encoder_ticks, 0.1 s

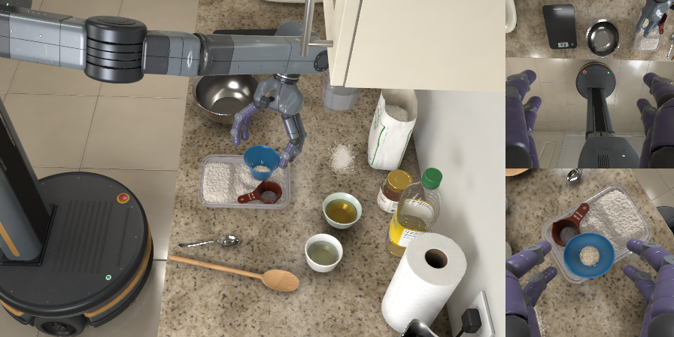R joints 91 15 -120 46 -82 93 59, 694 -190 1014, -23 -40 -89, -87 50 0, 108, tips 22 -65 176, 22 63 176, -22 63 176, -22 -63 176. L joints 110 40 -77 90 -73 115 -35, 525 103 1441, 0 0 -100, 0 -100 0, 151, tips 22 88 176, 22 -88 176, -22 -88 176, -22 88 176. Torso joints 799. Camera 658 -1084 2087, 1 61 -79, 100 2 2
3086,2216,680,2573,1116,3105,2718,108,22,-65,176,22,63,176,-22,63,176,-22,-63,176,3304,2502,1169,3067,1218,3359,1654,151,22,88,176,22,-88,176,-22,-88,176,-22,88,176,799

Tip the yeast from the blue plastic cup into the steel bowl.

3067,2215,677,2562,1110,3087,2715,111,22,-65,176,22,65,176,-22,65,176,-22,-65,176,3304,2502,1169,3067,1218,3359,1654,151,22,88,176,22,-88,176,-22,-88,176,-22,88,176,799
